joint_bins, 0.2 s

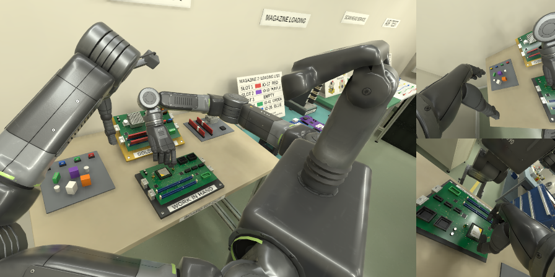R joints 87 19 -81 72 118 -106 -104, 440 -68 94, 0 0 -100, -95 30 0, 25, tips 16 19 107, 16 74 108, 6 44 74, -10 40 66, -21 39 59. L joints 102 36 -57 108 72 -110 63, 462 143 323, 0 0 -100, -100 0 0, 96, tips 15 12 123, 21 -106 124, 4 -106 125, -13 -107 122, -28 -104 102. Torso joints 271. Camera 53 357 638, 39 -71 -59, -80 -58 16

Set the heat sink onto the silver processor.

129 128 129 128 129 127 129 65 128 128 128 128 128 128 128 128 128 128 128 128 128 128 128 128 128 128 128 128 128 128 255 128 128 128 128 128 128 128 128 128 128 128 128 128 128 128 128
